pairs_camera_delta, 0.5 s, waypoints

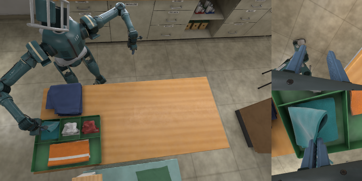R -693 286 1115, -8 38 92, 13 92 -37, 4. L -35 -368 1396, -8 39 92, 35 87 -34, 44. Base. Camera 1323, 8 -38 -92

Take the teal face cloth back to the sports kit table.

R: position x=+2 y=-32 z=-44 grip=-4 | base forward=+0 left=+0 turn_left=+0.0
